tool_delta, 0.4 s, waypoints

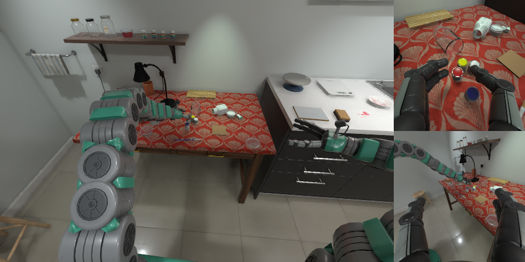R 367 432 470, -82 13 56, 57 9 82, 126, tips 0 -75 146, 12 74 147, -12 74 147. L -67 653 882, 55 53 64, 76 0 -65, 40, tips 0 29 145, 12 -28 147, -12 -28 147. Camera 738, 0 67 74, 100 0 0

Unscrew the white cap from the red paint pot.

R500500500 L464500539500500500501t500500500i500500500m500500500
